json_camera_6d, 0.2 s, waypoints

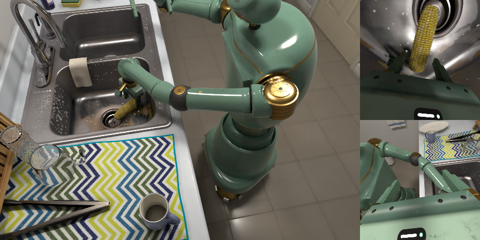R -93 -373 888, 23 97 -5, -96 22 -18, 110. L -224 -89 1201, -10 58 81, -73 -59 34, 69. Camera 976, 0 -58 -82
{"right": {"position": [-0.093, -0.373, 0.888], "rotation": [0.162, -0.089, -0.983, -0.959, 0.220, -0.178], "gripper": 0.110}, "left": {"position": [-0.224, -0.089, 1.201], "rotation": [-0.672, 0.559, -0.486, -0.734, -0.588, 0.338], "gripper": 0.069}}

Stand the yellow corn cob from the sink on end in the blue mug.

{"right": {"position": [-0.093, -0.372, 0.888], "rotation": [0.163, -0.089, -0.983, -0.959, 0.219, -0.179], "gripper": 0.110}, "left": {"position": [-0.224, -0.078, 1.217], "rotation": [-0.672, 0.558, -0.487, -0.734, -0.590, 0.336], "gripper": 0.069}}
